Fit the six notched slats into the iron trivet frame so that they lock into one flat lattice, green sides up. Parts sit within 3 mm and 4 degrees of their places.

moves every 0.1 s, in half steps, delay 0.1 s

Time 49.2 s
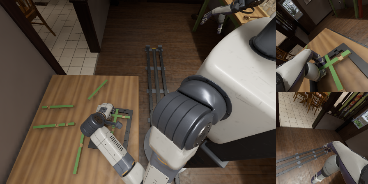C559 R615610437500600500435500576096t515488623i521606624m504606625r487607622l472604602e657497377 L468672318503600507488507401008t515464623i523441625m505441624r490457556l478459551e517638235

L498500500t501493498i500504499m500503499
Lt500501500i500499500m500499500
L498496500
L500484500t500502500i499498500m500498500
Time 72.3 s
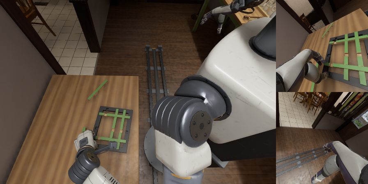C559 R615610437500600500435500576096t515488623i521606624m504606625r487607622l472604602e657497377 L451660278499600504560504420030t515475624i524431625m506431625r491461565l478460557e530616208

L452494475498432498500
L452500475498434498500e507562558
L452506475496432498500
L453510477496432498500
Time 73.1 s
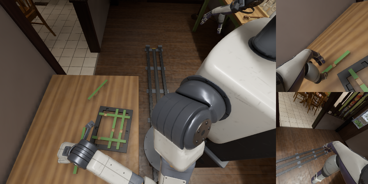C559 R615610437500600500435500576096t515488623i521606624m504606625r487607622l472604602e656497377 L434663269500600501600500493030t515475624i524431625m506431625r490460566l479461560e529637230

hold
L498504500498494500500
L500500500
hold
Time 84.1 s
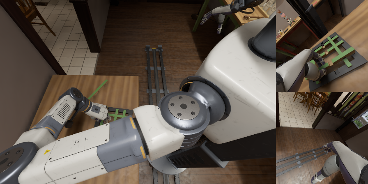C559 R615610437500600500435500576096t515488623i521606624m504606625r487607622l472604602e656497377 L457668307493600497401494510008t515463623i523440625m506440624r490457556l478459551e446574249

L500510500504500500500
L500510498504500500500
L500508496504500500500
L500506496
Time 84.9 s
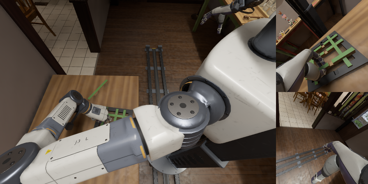C559 R615610437500600500435500576096t515488623i521606624m504606625r487607622l472604602e656497377 L458670307497600499401497510008t515463623i523440625m506440624r490457556l478459551e446575249

L500504498499500482500
L494504498497500480500
L492504500497500484500
L492504500
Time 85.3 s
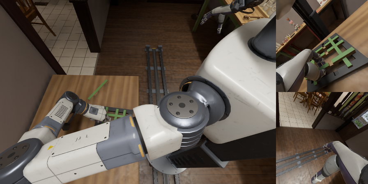C559 R615610437500600500435500576096t515488623i521606624m504606625r487607622l472604602e656497377 L458670307509600498401509510008t515463623i523440625m506440624r490457556l478459551e446577252

L494504500500500502500
L500508500502500508500
L502510500502500508500
L500510500
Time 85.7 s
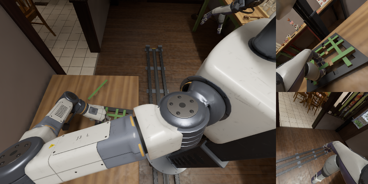C559 R615610437500600500435500576096t515488623i521606624m504606625r487607622l472604602e656497377 L458671307506600499401507510008t515462623i524440625m506440624r490457556l478459551e446577252

L500506500498500502500
L500504500
hold
hold
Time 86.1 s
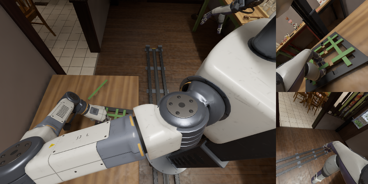C559 R615610437500600500435500576096t515488623i521606624m504606625r487607622l472604602e656497377 L458672307506600498401506510008t515462623i524440625m506440624r490457556l478459551e446577252

Lt502489496i499506498m500507497
L498498500t500499500i500501500m500501500
L498496500t500502500i500498500m500498500
L498494500t500500499i500499500m500499500
L500484500t500502500i500498500m500498500
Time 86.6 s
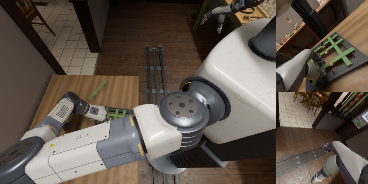C559 R615610437500600500435500576096t515488623i521606624m504606625r487607622l472604602e656497377 L458672307505600498401506510012t515465623i524438625m506437625r490457556l478459551e446577252

L498474506t500504500i500496500m500496500
L494464526500506500500t500510501i500493500m500493500r500500503l500500503e495486514
L487460553502514500500i500495500m500495500r500501504l500501503e489488543
Re504500500 L483462579500520502500t500506501r500502507l501502506e484494571
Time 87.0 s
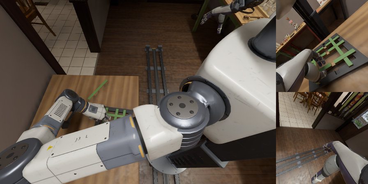C559 R615610437500600500435500576096t515488623i521606624m504606625r487607622l472604602e657497377 L457666310505600498401506513024t515471623i524432625m506432625r490458558l478459553e445575255

L480468595500520502500r500501504l501501503e483502589
Re494500498 L478474603500522502500t500501501r500499503l500500503e488506601
L476482604502522502500r500500502l500500502e494506609
L480492603502522504500
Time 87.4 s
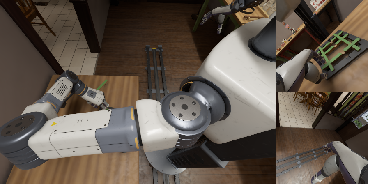C559 R615610437500600500435500576096t515488623i521606624m504606625r487607622l472604602e656497377 L452660329504600498404504527029t515475624i524431625m506431625r490458563l478460557e442576274

L482498601502522504500m500500501r500500502
L480502601502524504500r500500502l501500501
L478508599502524502500
L479516591500520502500r500501501e539520616
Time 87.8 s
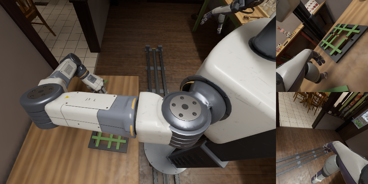C559 R615610437500600500435500576096t515488623i521606624m504606625r487607622l472604602e656497377 L448660350502600499409502542029t515475625i524431625m506431626r490459566l479461559e446580297

L483522579502518502500e544520608
L488520563502514504500
L493516543500510504500
L495510522500506502500
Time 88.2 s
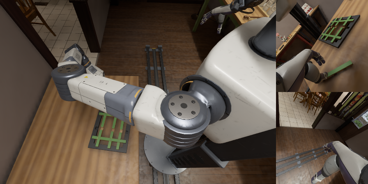C559 R615610437500600500435500576096t515488623i521606624m504606625r487607622l472604602e657497377 L445663365501600499415501552029t515475625i524431625m506431626r490460566l479461559e455584316

hold
L498502500
hold
hold
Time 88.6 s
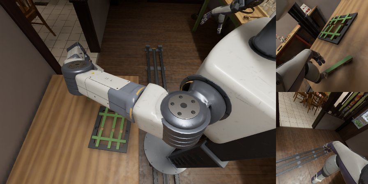C559 R615610437500600500435500576096t515488623i521606624m504606625r487607622l472604602e657497377 L445664366501600499416501554029t515475625i524431625m506431626r490460566l479461559e456584317

L500522502
L500542502t500498500m500501500
L500550502t501494499i500502500m500503499r500500499
L500540500t500496500i500504500m500504500r501500500
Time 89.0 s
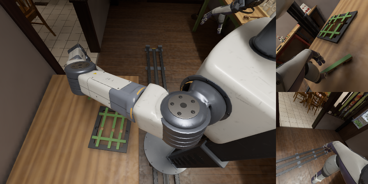C559 R615610437500600500435500576096t515488623i521606624m504606625r487607622l472604602e657497377 L445670367501600499416501554028t515474625i524431625m506431626r490460566l479461559e459589320

L500528500t501492498m500504498r500500499
L500516500t500498500i500504500m500504500r500500501
Lt500496499m500502499r499500500
Lt501489496i499506498m500506498r500500498l500500498
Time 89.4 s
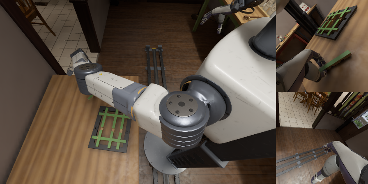C559 R615610437500600500435500576096t515488623i521606624m504606625r487607622l472604602e657497377 L445674367501600499416501554017t516468623i524435625m506436624r490460566l479461559e462592322

Lt500498500i500502500m500501500r500500499l500501500
L500500500t500493498i499505499m500504499r500500498l500500499
Lt501484494i499509497m500508497r500500497l500500498
Lt502478491i498511496m500511496
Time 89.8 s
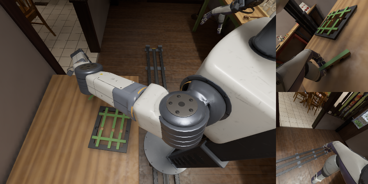C559 R615610437500600500435500576096t515488623i521606624m504606625r487607622l472604602e657497377 L445675367501600499416501554010t516464623i523439625m506439624r490460564l479461558e462592322

Lm499510496r500500497l501499498
Lt502479491i498512496m499511495r500500497l501499498
L502498502t502478491l501499498
L502496502i499513496m500512495r500499497l500500498
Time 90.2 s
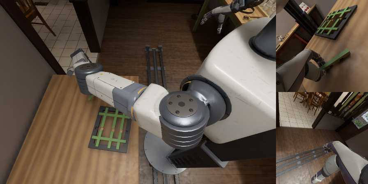C559 R615610437500600500435500576096t515488623i521606624m504606625r487607622l472604602e657497377 L445675367501600499416501554008t515463622i523439625m506440624r490460560l479460555e462592322

L500494502
L498488500r500499497l500500498
L498476500
L500454500
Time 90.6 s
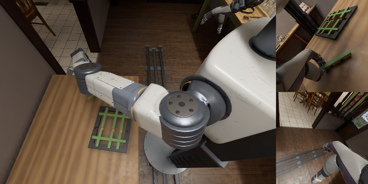C559 R615610437500600500435500576096t515488623i521606624m504606625r487607622l472604602e657497377 L445673367501600499416501554008t515463623i524440625m507440624r490459557l479460552e460590321

L500428500t503478491r500499499l500499499e464448470
L498410500e464436466
L498400498e468436468
L500408498500500500500e476446471
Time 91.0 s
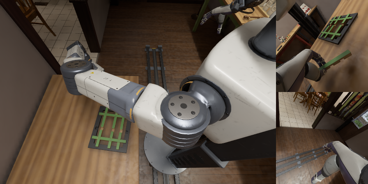C559 R615610437500600500435500576096t515488623i521606624m504606625r487607622l472604602e656497377 L444658367500600500416500554008t516463623i524440625m507440624r490458556l478459551e453579315

L502422500e483456481
L502450502
L500476502
hold
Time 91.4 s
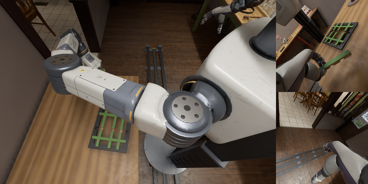C559 R615610437500600500435500576096t515488623i521606624m504606625r487607622l472604602e657497377 L445644367500600500416500554008t516463623i524440625m507440624r490458556l478459551e451573312

hold
hold
L502500500
L504500500
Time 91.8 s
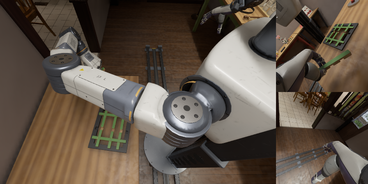C559 R615610437500600500435500576096t515488623i521606624m504606625r487607622l472604602e657497377 L445644367500600500416500554008t516463623i524440625m507440624r490458556l478459551e451573312

L508502502500498500500
L514504503500494500500
L522506505500492498500e498512492
L530508506500490498500e497518490
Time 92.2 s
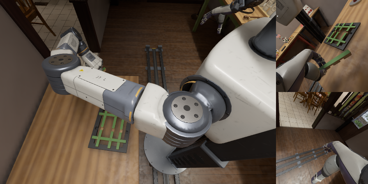C559 R615610437500600500435500576096t515488623i521606624m504606625r487607622l472604602e657497377 L447645368501600500414501551008t516463623i524440625m507440624r490458556l478459551e450573311

L539508508498488498500e499522488
L547508509498484500500e497524484
L553506509498482500500e497530480
L559504509500478498500e495534476
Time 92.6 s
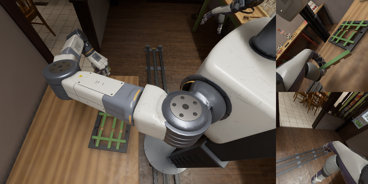C559 R615610437500600500435500576096t515488623i521606624m504606625r487607622l472604602e657497377 L456646369501600499409501542008t516463623i524440625m507440624r490458556l478459551e450578308

L565500508500476496500e496538474
L567496508500472496500e500544472
Re502500500 L567490508498470496500e502548472
L568486506498470496500e506552470
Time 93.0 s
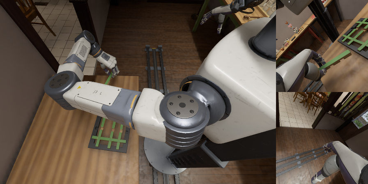C559 R615610437500600500435500576096t515488623i521606624m504606625r487607622l472604602e657497377 L470646371503600498403504525008t516463623i524440625m507440624r490458556l478459551e450587303

L566484504498470496500e508556469
L564478502500470496500e514560471
L562478498500472496500e521568477
L560478496500476494500e529574480
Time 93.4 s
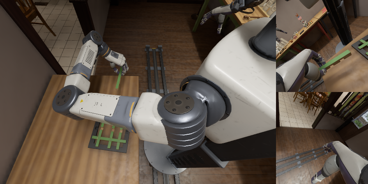C559 R615610437500600500435500576096t515488623i521606624m504606625r487607622l472604602e657497377 L483642372506600498400506504008t516463623i524440625m507440624r490458556l478459551e452599297

L556482495498478494500t504478490r499499499e537578486
L545484489498478494500e545578485
L531486482498474494500e551580479
L515488475500470494500e554578469
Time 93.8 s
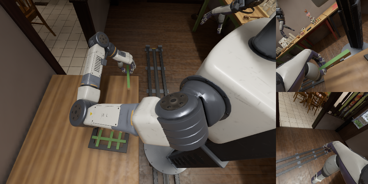C559 R615610437500600500435500576096t515488623i521606624m504606625r487607622l472604602e657497377 L492638369510599498401510488008t517463623i524440625m507440624r489457556l478459551e461615294

L496492464500464494500e554572457
L479498455500458496500e553566441
L469504446500452496500e552560431
L460508438500452496500e554554423
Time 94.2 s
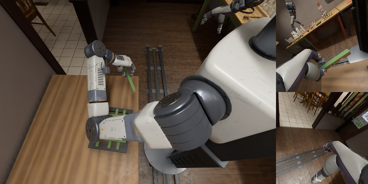C559 R615610437500600500435500576096t515488623i521606624m504606625r487607622l472604602e657497377 L489637361514599502409513460008t517463623i524440625m507440624r489457556l478459551e472628283

L456514430502452496500e555546419
L453516425502452496500e559540416
L455518421500454496500e561532418
L459518418500456498500e565526422
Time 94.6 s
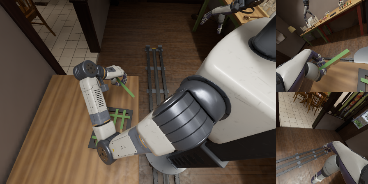C559 R615610437500600500435500576096t515488623i521606624m504606625r487607622l472604602e657497377 L480640346515598508428517433008t517463623i524440625m507440624r489457556l478459551e483637266

L463518418500458498500e568522426
L467516418502460498500e566516432
L467514418502462498500e566512438
L471512420502464498500e565508444
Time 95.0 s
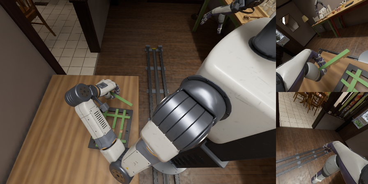C559 R615610437500600500435500576096t515488623i521606624m504606625r487607622l472604602e657497377 L473644330514598514450519415008t517463623i524440625m507440624r489457556l478459551e497640252

L475512421500468498500e563504452
L480510425500470500500e560500456
L484506429500472500500t502479491m498512494e556498463
L486504433500476500500e552498467
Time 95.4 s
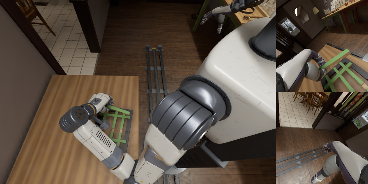C559 R615610437500600500435500576096t515488623i521606624m504606625r487607622l472604602e657497377 L469645315511598518471520407008t517463623i524440625m506440624r489457556l478459551e510641242

L488502439500478498500e544496473
L491502444500480498500e541496478
L493500452502482500500m500510495
L494500458500486500500
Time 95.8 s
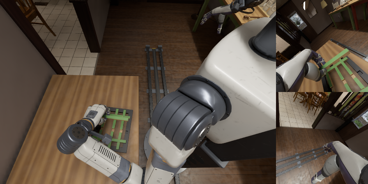C559 R615610437500600500435500576096t515488623i521606624m504606625r487607622l472604602e657497377 L466646303509598520485521404008t517463623i524440625m505441624r489457556l478459551e519640238

L496500466500490500500
L496500474500492500500
L499500484500494500500
L500498492
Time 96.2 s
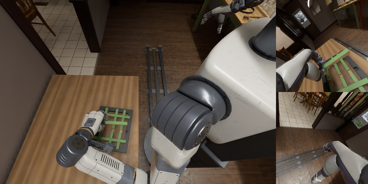C559 R615610437500600500435500576096t515488623i521606624m504606625r487607622l472604602e657497377 L466646298508597521491522403008t517463623i524440625m505441624r489457556l478459551e522639236

hold
hold
hold
L498528498t501479491
L498556496
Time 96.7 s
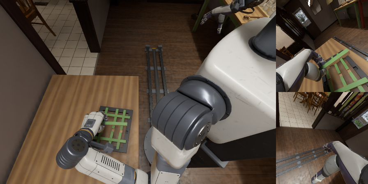C559 R615610437500600500435500576096t515488623i521606624m504606625r487607622l472604602e657497377 L466646297508598521491521403008t517463623i524440625m505441624r489457556l478459551e523639235

L500576498
L500578498
L500568498e525506513
L500552498
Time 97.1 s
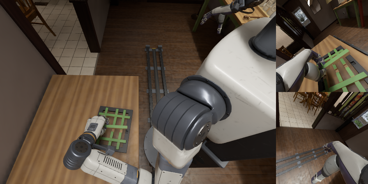C559 R615610437500600500435500576096t515488623i521606624m504606625r487607622l472604602e657497377 L465660297508597521491521403008t516463623i524440625m505441624r489457556l478459551e529640237

L500528500
L500512500
hold
hold
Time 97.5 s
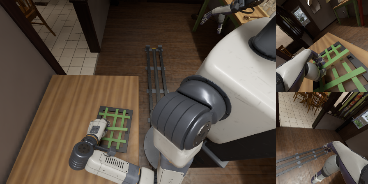C559 R615610437500600500435500576096t515488623i521606624m504606625r487607622l472604602e657497377 L465666297508598521491521403008t516463623i524440625m505441624r489457556l478459551e530640238

hold
L500498500500504500500
L500498504500510500500
L500500504502512500500
L500504502t500479491
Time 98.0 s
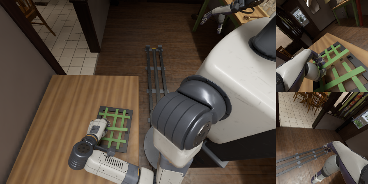C559 R615610437500600500435500576096t515488623i521606624m504606625r487607622l472604602e657497377 L465666297509598520488521403008t516463623i524440625m505441624r489457556l478459551e529640237

L500508500
L500508502
L500506502
L498504502
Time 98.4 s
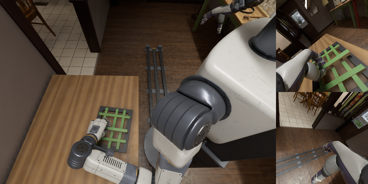C559 R615610437500600500435500576096t515488623i521606624m504606625r487607622l472604602e657497377 L466667297509597521485522404008t516463623i524440625m505440624r489457556l478459551e528640237

L496506502
L498508502500500504500
L500510500500500506500
L502512500500500506500
